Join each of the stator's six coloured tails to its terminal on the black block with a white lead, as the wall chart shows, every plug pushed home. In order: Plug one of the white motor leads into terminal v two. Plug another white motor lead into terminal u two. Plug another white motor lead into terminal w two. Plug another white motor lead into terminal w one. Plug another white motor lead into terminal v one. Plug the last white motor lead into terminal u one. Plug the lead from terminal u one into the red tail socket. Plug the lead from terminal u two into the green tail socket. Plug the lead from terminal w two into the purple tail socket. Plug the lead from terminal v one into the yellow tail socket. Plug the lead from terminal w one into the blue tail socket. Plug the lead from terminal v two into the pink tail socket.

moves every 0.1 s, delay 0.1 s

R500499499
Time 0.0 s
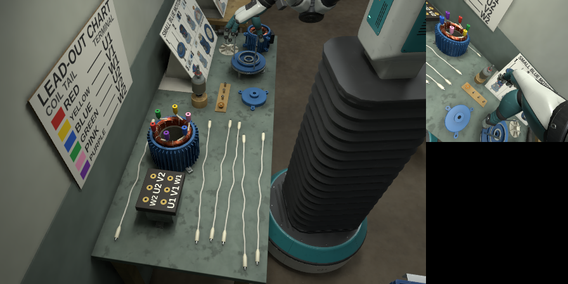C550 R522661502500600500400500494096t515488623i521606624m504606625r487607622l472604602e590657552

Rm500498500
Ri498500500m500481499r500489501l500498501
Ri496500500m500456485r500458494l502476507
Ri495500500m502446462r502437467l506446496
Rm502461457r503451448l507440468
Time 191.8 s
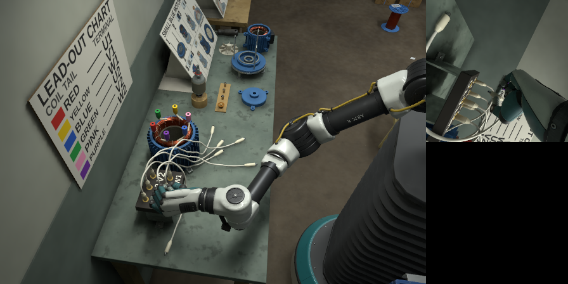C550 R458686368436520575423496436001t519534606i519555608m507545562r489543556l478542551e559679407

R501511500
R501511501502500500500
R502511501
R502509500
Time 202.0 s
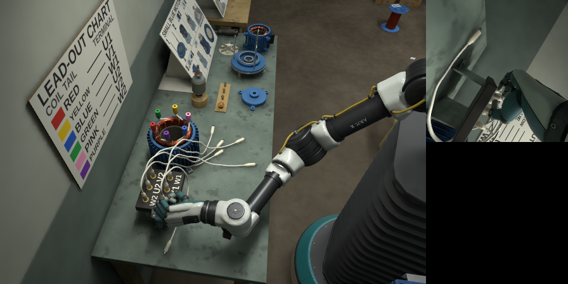C550 R459698367436514576424502435013t518527606i517567608m507544574r490540565l479539559e564684402

R511486489
R510484490
R509483490
R509481491
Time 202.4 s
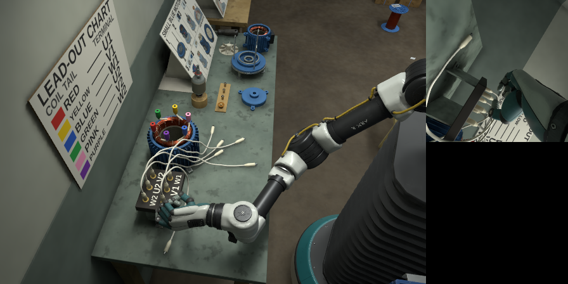C550 R463693362436514576424502435013t518527606i517567608m507544574r490540566l478539560e564685400

R508481492
R507482493
R506485494
R505488496
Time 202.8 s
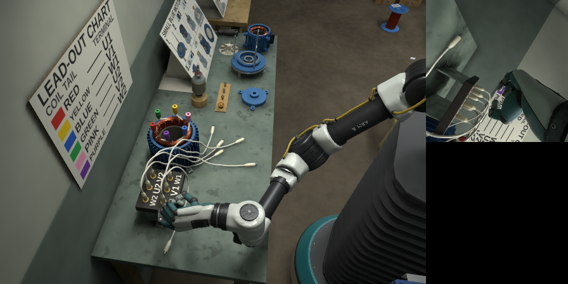C550 R466687359436514576424502435013t518527606i517567608m507544574r490540566l478539560e564685399

R503491498
R502494499
hold
hold
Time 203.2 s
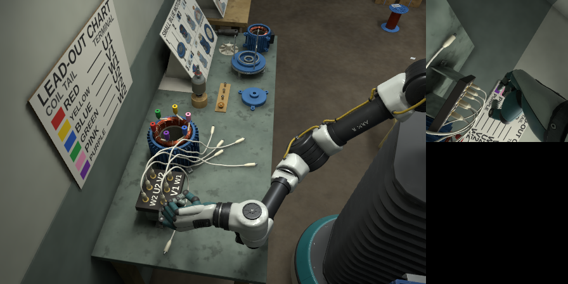C550 R467684358436514576424502435013t518527606i517567608m507544574r490540566l478539560e564684398

hold
R502499498498502500500
R502499496495503499500
R502499493491505498500
R502499491488507497500
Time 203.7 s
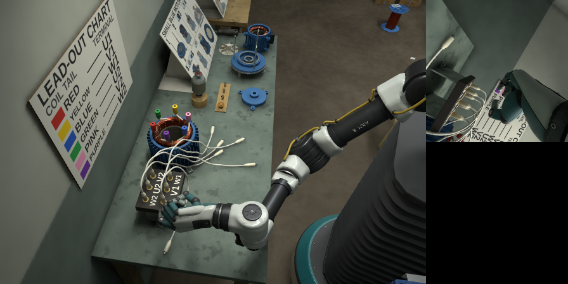C550 R467684357438516577422500437013t518527606i517567608m507544574r490540566l478539560e564685396

R502498489485509497500
R502498488484510496500
R502498488483510496500
R502498488483510496500
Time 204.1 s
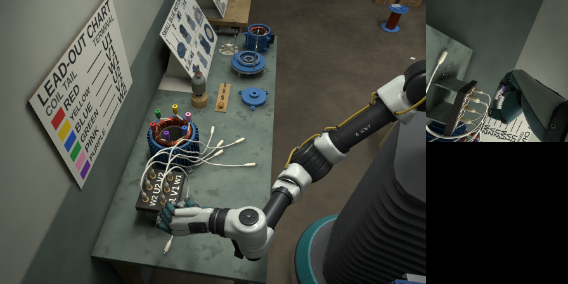C550 R468685353448534578416493447013t518527606i517567608m507544574r490540566l478539560e564684387

R502498488483510496500
R502498489483510496500
R503498489483510497500
R503498489483510497500
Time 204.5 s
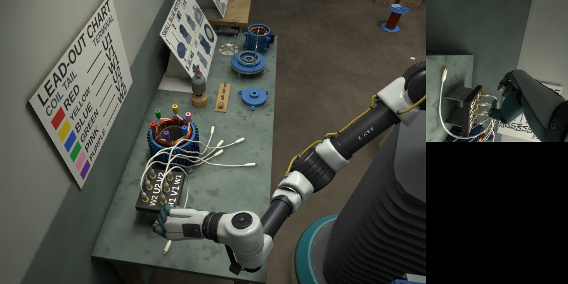C550 R468686348461554574409487461013t518527606i517567608m507544574r490540566l478539560e562680377

R502498489483510496500
R501500490483510496500i500501500
R499506494483510496500
R496512497483510496500
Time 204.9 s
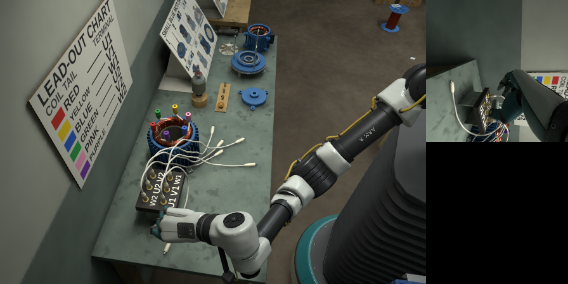C550 R469687343474572564404485478013t518527606i517567608m507544574r490540566l478539560e560676371

R494518501483510497500
R494522502483510497500
R493524502483509496500
R492523502483509496500
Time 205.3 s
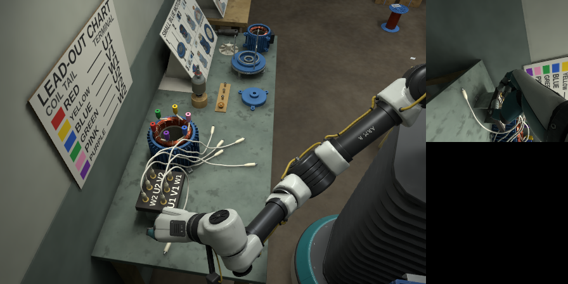C550 R468693342484585551401486493013t518527606i517567608m507544574r490540566l478539560e558674371

R492523503484510497500
R493524504484510497500
R494528506486508497500
R496532507489505498500
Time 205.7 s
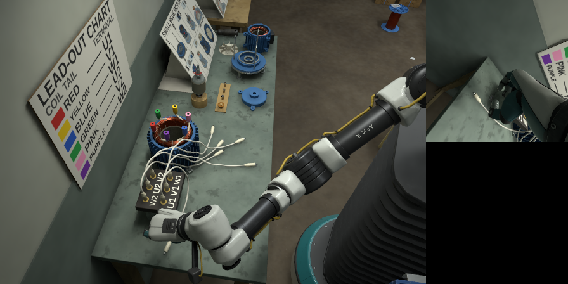C550 R464705342496596529401492511013t518527606i517567608m507544574r490540566l478539560e556672372

R499533507494503499500
R500530507497502500500
R501522505498501500500
R502514504
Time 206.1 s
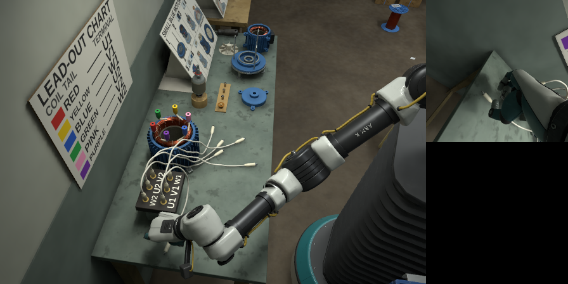C550 R462719344500598519402496517013t518527606i517567608m507544574r490540566l478539560e556673374

R502505502
hold
hold
R502500501500502500500
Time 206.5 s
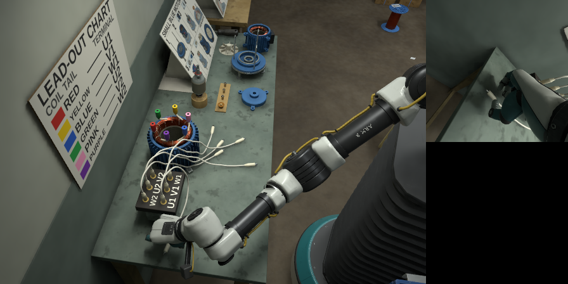C550 R463723345500598518402497517013t518527606i517567608m507544574r490540566l478539560e557674375

R503503500500504500500
R503505500500504500500
R502505500500504500500
R502505501
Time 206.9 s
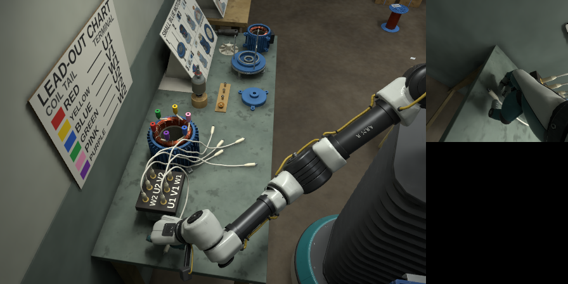C550 R463725345501598518402497521013t518527606i517567608m507544574r490540566l478539560e557673373

R502506501
R502505501
R501503501
R501501501
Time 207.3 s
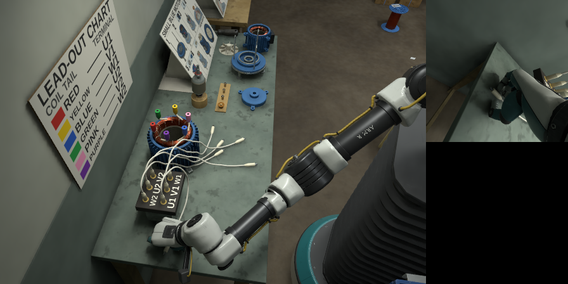C550 R463728345501598518403497523013t518527606i517567608m507544574r490540566l478539560e557673371

R502500501
hold
Rt500499501
hold
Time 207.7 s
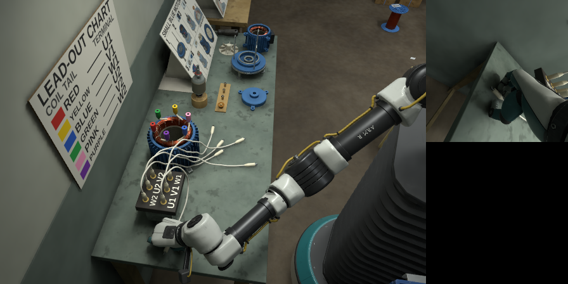C550 R463729345501598518403497523013t518527606i517567607m507544574r490540566l478539560e557673371

Rt500504501i500496501
hold
Rt500504500i501495500
Ri501495500
Rt500502500i501495500
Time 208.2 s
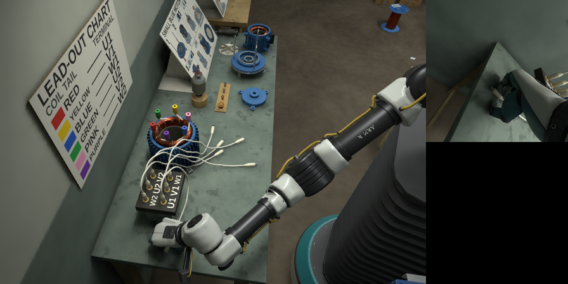C550 R463729345501598518403497523007t517531606i518563608m507544574r490540566l478539560e557673371

Rt500498500i500495500
Rt500496500i500495500
Ri500496500
Ri500496501
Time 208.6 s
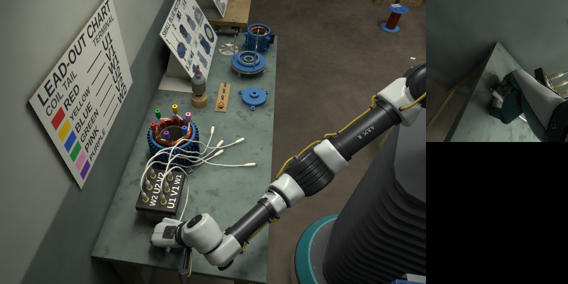C550 R463729345501598518403497523005t517530606i519557607m507544574r490540566l478539560e557673371

Ri500496501
Ri500496500
R502500501t500502500i500499500
Rt500505499i500498499m500500498r500500498l500500498
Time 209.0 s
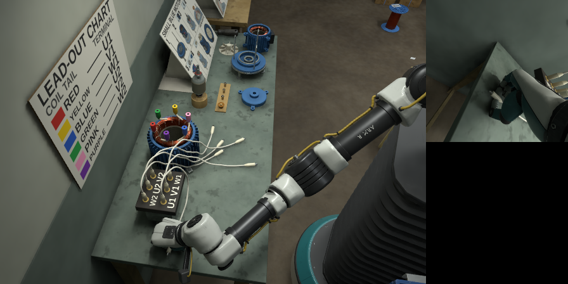C550 R463729345501598518403497523005t517528606i519553607m507544574r490540566l478539560e557673371

R502499501t501507498i501496498m500500497r500500497l501500497
Ri501496497m500500497r500500497
Rt500505497i501494497m500500497r500500497l501501497
Rt500504498m500500497r500500497
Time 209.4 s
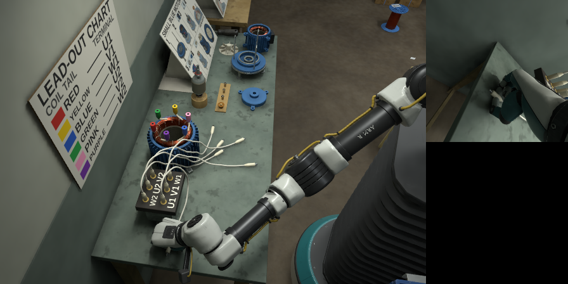C550 R463729345501598518403497523001t518533606i519554607m507544571r490540563l479539557e557673371

Rm500500497r500500497l500500498
Rm500500497r500500497l500500498
hold
Rm500500497r500501497l500501498
hold
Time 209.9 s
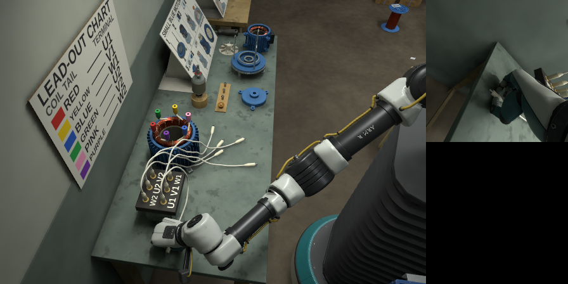C550 R463728345501598518403497523001t518533607i519554608m507544567r490540559l479540553e557673371

Rm500500497l500501498
R503499500
R506499499499499500500t499502498m500501498r500501499l500501499
R511499497498498501500i501493497
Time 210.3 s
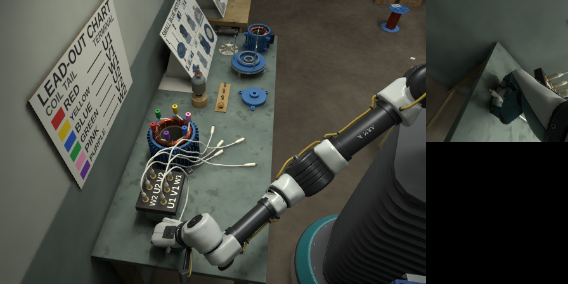C550 R463728345501598518403497523001t518533607i519555608m507544563r490541557l478541551e557673371

R516499496497497501500r500502499
R520499494495497501500i501494497
R521499494494497501500
R520499495492497501500
